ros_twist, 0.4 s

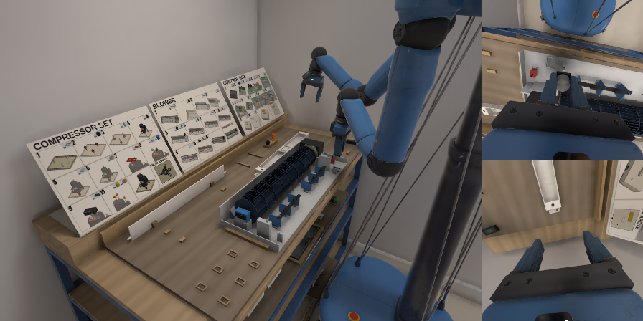R 581 -389 224, 16 -6 -99, 99 4 15, 78. L 297 -36 130, 5 -5 -100, 1 100 -4, 25. Base. Camera -3 1102 666, 51 -73 -46, -83 -56 -2

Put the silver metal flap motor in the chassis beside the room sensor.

right_twist: {linear: {x: 0.000, y: 0.000, z: 0.000}, angular: {x: 0.00, y: 0.00, z: 0.00}}
right_gripper: {position: 0.075}
left_twist: {linear: {x: 0.008, y: -0.076, z: -0.108}, angular: {x: 0.11, y: 0.09, z: 0.00}}
left_gripper: {position: 0.000}
cmd_vel: {linear: {x: 0.000, y: 0.000}, angular: {z: 0.000}}
